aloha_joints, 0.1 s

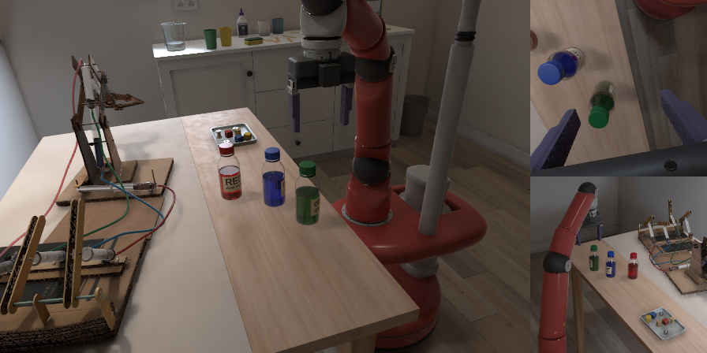R joints -53 14 -15 53 4 113 132, 375 300 189, 0 0 -100, -100 3 0, 88. Torso joints 189. Camera 657 916 443, -23 -85 -48, -96 29 -5
[-0.933, 0.253, -0.261, 0.919, 0.071, 1.969, 2.306, 0.80, 0.189]

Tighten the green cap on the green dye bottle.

[-0.939, 0.230, -0.260, 0.950, 0.064, 1.963, 2.309, 0.80, 0.189]
